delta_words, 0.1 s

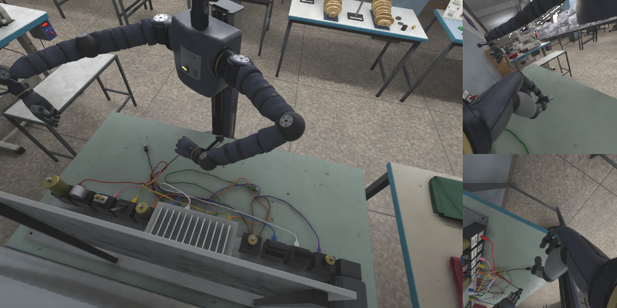R -680 708 619, 85 34 -41, -31 94 15, 10, tips 18 29 107, 18 65 108, 6 43 74, -10 41 66, -22 40 59. L -153 802 589, -16 87 47, 79 40 -46, 1, tips 15 -35 124, 16 -56 125, 6 -45 63, -10 -42 56, -22 -41 51. Base. Camera 862, 4 82 57, 100 -5 0

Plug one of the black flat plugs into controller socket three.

R right 1t500500499i500501500m500500500r500500500l500500500 L right 6 cw 2 close 1t504475490i505524488m500500500r500500500l501501501 B500500500
